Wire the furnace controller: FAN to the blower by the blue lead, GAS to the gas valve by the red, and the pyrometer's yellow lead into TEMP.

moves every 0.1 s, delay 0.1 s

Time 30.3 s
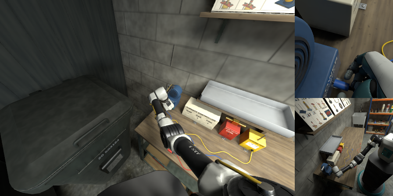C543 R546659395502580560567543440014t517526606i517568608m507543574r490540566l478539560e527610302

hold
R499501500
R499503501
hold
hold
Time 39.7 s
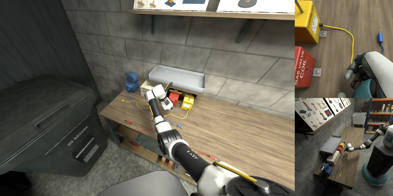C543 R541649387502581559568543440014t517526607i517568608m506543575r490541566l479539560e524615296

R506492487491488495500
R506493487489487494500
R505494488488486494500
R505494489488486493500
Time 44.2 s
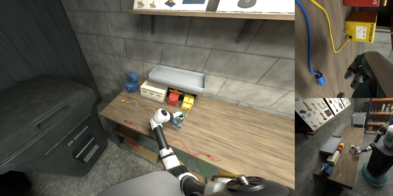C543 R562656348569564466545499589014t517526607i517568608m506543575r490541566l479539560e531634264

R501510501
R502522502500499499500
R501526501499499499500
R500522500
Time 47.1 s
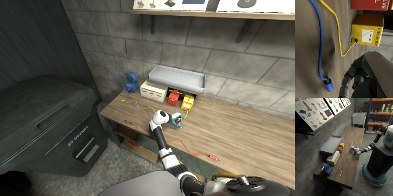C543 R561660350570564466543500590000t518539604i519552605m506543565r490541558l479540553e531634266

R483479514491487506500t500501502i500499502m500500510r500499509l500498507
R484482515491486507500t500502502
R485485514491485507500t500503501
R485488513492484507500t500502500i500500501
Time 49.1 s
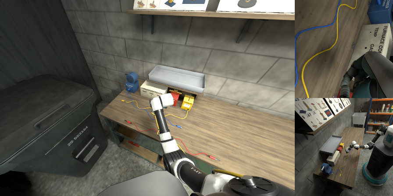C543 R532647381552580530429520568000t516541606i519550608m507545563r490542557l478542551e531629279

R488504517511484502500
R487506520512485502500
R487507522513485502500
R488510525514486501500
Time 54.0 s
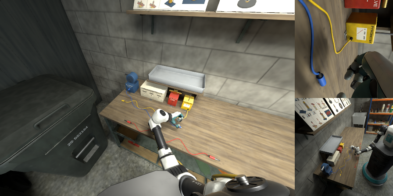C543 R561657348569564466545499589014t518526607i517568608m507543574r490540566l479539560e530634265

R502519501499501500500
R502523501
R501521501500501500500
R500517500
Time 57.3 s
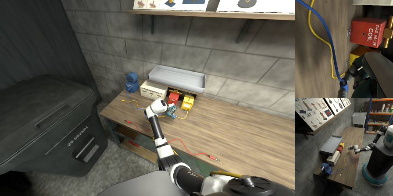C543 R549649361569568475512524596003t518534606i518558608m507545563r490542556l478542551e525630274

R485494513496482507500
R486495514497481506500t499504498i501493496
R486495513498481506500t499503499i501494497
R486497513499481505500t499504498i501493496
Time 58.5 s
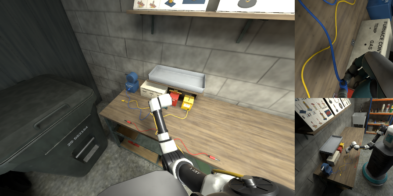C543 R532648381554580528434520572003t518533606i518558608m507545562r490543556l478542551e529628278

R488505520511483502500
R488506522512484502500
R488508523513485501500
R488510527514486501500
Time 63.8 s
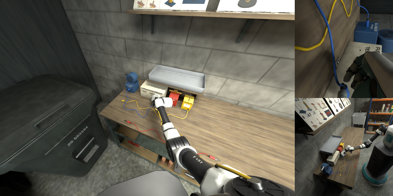C543 R523659412531565570409500541005t518532606i518562608m506543573r490540566l479539560e534621291

Rt500502500
Rt500503500
Rt500502499i501496498m500501500r500500499l500500499
Rt501506497i502492496m501500497r500500497l500500497
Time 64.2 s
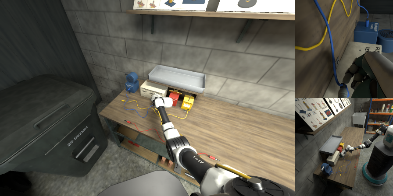C543 R523659412531565570409500541001t518535606i518559608m506543574r490540566l479539560e534621291

Rt501509495i502489494l501500497
Rt501509495m500500497r500500497
Ri502490495m500500497r500500497l501501497
Rt501508496i502492496m500500497r500500497
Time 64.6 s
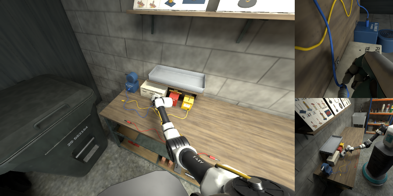C543 R523659412532565570409500541002t518534607i518558608m506543570r490540563l479539557e534621291

R501497501t500507496i501493497m500500497r500500497l500500498
R502496502t500506497i500494497m500500497r500500497l500500498
R503495503t500505497i500495497m500500497l500500498
R503494504t500504498i501495498m500500497r500501498l500501498
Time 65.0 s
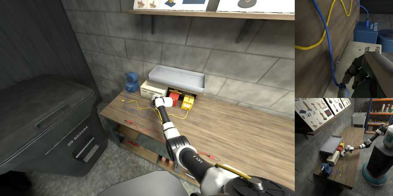C543 R524659412531565569409500541001t518534606i519558608m506543566r490540559l479540554e534620292

R503494505i501496498m500501498l500501498
R504495506
R504497505i500497499r499502499
R503497504
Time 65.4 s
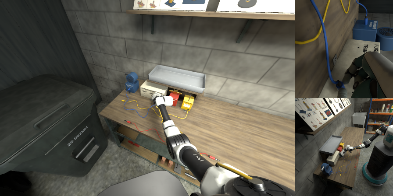C543 R525658414531565569409500541001t518534606i519557607m506544564r490541557l478541551e535619294

R502498503m500500501l500500501
R502498501t499502499r500500501
R501498498
R500498495i501498499m500500501
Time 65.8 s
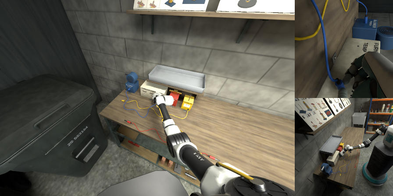C543 R525658415531565570409500541001t518534606i518557608m506544564r490542557l478541552e535618295

R498499493t501500500i500499500m500501500
R497499492t501499500i500501500m500500499r500500499
R497499494t501496500i499503499m500500499
Rt500494500i499505499
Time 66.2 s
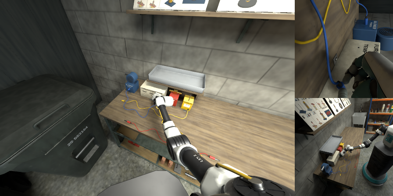C543 R525658413531565569409500541002t518534606i518558608m506544564r490542557l478541552e535620293

Rt500493501i499509500m500499505r500498502l501499502
Rm500500506r500497504l500499504
Rt499498500m500500506r500499506l500499503
R498494497m500500505
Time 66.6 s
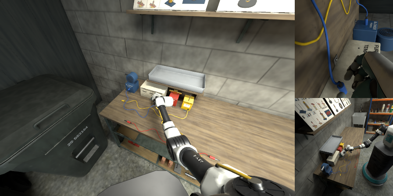C543 R524658413531565569409500541014t518526607i517567608m506544569r490539560l478540555e535620292

R497489493m500500504r500501503l500500502
R494484488r500500502
R491480483r500500502
R490479481m500500501r500500502l501500502
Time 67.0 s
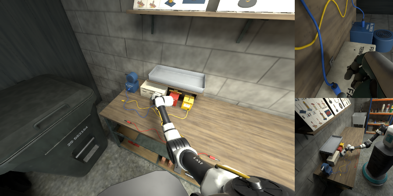C543 R523654410531565570409500541014t517526606i517568608m506544573r490540565l478540557e535622290

R491480481
R494485486
R496492493l500499501
hold
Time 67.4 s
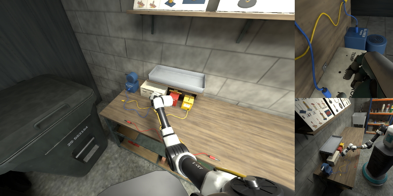C543 R520647404531565570409500541014t517526606i517568608m506544574r490540566l479540559e533625285

hold
hold
R503506505
R507514510
R509520514
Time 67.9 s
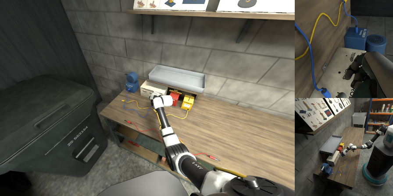C543 R520648404531565570409500541014t517526606i517568608m506544574r490540566l478539560e533625285

R508523515
R506521511
R503515506
R501507502
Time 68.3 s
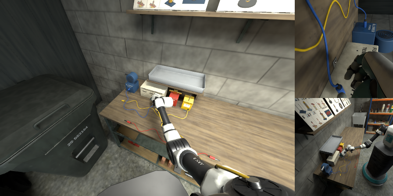C543 R523658410532565569409500541014t517526606i517568608m506544574r490540566l478539560e535622290

hold
hold
hold
R498497498t501505500i501495500
hold
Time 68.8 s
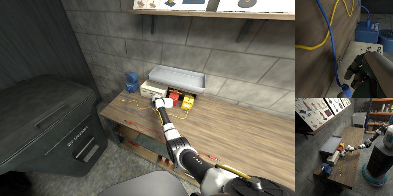C543 R524660411531565570409500541014t517526606i517568608m506544574r490540566l478539560e535621291

R498497498i500495500
Rt500502500
R499498499i501495500
Rt500502500i501495500
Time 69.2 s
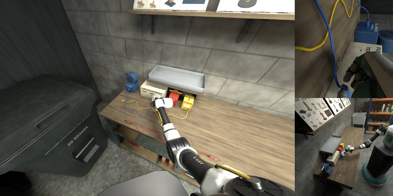C543 R524660411531565570409500541006t518532606i518562608m507544574r490540566l478539560e535621290

Rt500503500i501495500
Rt500503500i500495500
Rt500503500i500495500
Rt500503500i501495499
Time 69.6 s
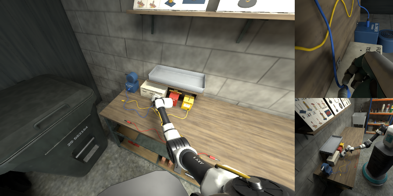C543 R524660411531565570409500541001t518534606i519556608m507544574r490540566l478539560e534621291

Rt500503500i500500499
Rt500504500
Rt500504499
Rt500505499
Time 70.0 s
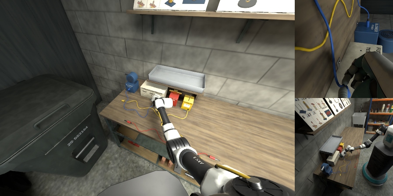C543 R523660411531565569409500541000t518537607i518556608m507544574r490540566l478539560e534621291

hold
hold
Rt500501498i501497498
Rt500505496i501493496m500500498r500500498l501501498
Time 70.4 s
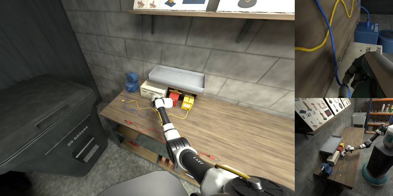C543 R523660411531565570409500541000t518539607i518558609m507544574r490540566l478539560e535621291

R500496500t501510494i502489494m500500497r500500497
R500495501t502512493i503487493m500500497r500500497l501500497
R501494502m500500497r500500497l501500497
R502494504m500500497r500500497
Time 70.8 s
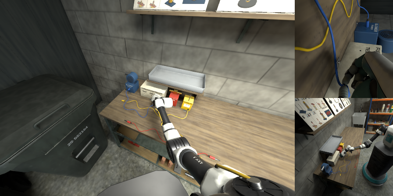C543 R523659411531565569409500541000t518538606i518557608m507544571r490540563l479539557e535621291

R503494506t501513493m500500497r500500497l500500498
R503495507m500500497r500500497l500500498
R504495509501500500500m500500497l500500498
R505495510m500500497r500501497l500501498
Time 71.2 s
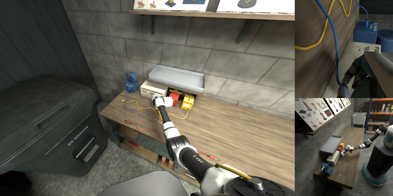C543 R524659413531565569409500541000t520538606i519556608m507544567r490540560l479540554e535620293

R505496508
Rm500500497l500501498
R503497504m500501498r500501499
R502497502
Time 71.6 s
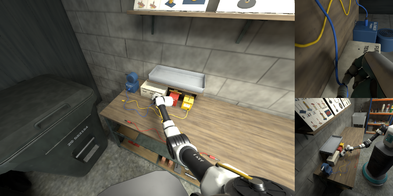C543 R524658414531565569409500541000t520538606i519556607m507544564r490541557l478541552e535619295

R500497500
R500498499r499501499l500501500
R500498499
hold
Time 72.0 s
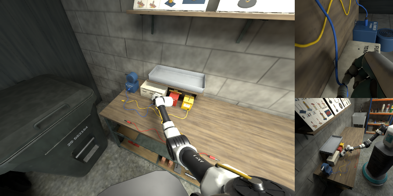C543 R524658413531565570409500541000t520538607i519556608m507545563r490542556l478541551e535620293

hold
Rt499511493i502490494r500501500
Rt498502498i501498497m500499504r500498502l500500502
Rt497492499i499508499m500498508r500499505l501498504
Rt497489500i498511500m500500506r500498509l501497507
Rt498487501i498511501m499500506
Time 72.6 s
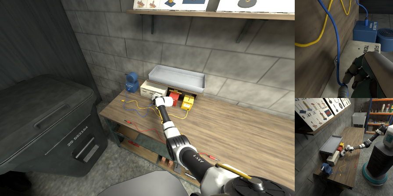C543 R524658413531565570409500541001t518535605i518560607m507543569r490541560l478540554e535620293

Rt499492501i499505501m499500505l500499504
R499498498t500498500i500501500
hold
R498495496
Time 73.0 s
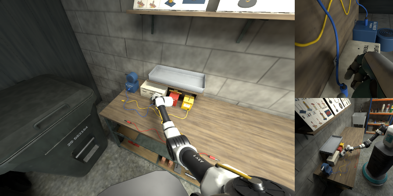C543 R524658413531565570409500541015t517526606i517568608m506543574r490540566l478539559e535620292

R497489493
R495483489
R492479484
R491480481
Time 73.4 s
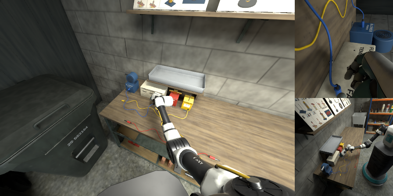C543 R523654410531564570409500541014t517526606i517568608m506543575r490540566l478539559e534622290

R491481481
R494486485
R497492492
hold
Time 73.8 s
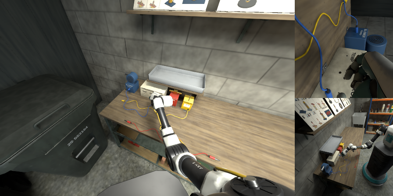C543 R520648404531564570409500541014t517526606i517568608m506543575r490540566l478539559e533625285

hold
R506496488502501500500
R514494476503502500500
R522493465502505501500
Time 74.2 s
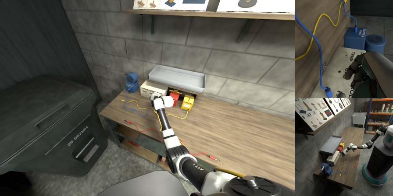C543 R521647400532564570409499542014t517526606i517568608m506543575r490540566l478539559e534627282

R527491461500509502500
R531493456497512503500
R531495455495515504500
R531496456495517505500
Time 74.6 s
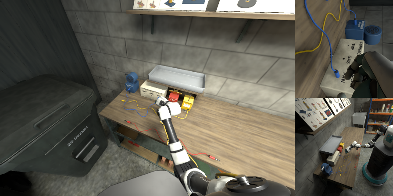C543 R533645384538566565416496553014t517526606i517568608m506543575r490540566l478539559e541633269

R530497458494518506500
R529497462494519505500
R527497465495520505500
R525498466496520505500
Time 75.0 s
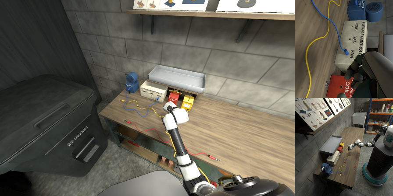C543 R545644367547574549432495573014t517526606i517568608m506543575r490540566l478539559e549636256

R523499467496520505500
R522498469496520504500
R522498469497520504500
R522499470498520504500
